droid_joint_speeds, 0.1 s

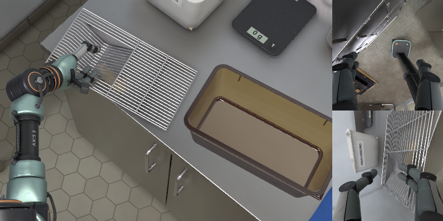R joints 10 -5 82 -49 -57 -129, 606 -332 136, 57 -57 -59, -51 31 -80, 46, tips 0 -32 146, 12 31 147, -12 31 147. L joints 14 125 138 -55 75 -51, 315 327 493, 0 0 -100, 0 -100 0, 126, tips 0 75 145, 12 -74 147, -12 -74 147. Torso joints 936. Camera -75 -429 1348, 40 -6 -91, -8 -100 3

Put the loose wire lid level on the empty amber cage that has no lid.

[0.35, 0.01, -0.33, 0.28, -0.73, -0.62, 0.64, 0.000, 0.000, 0.000, 0.000, 0.000, 0.000, 0.000, 0.000, 0.000, 0.01, -0.01, 0.01, 0.00, 0.01, 0.01, 0.00, 0.000, 0.000, 0.000, 0.000, 0.000, 0.000, 0.000, 0.000, 0.000, 0.000]
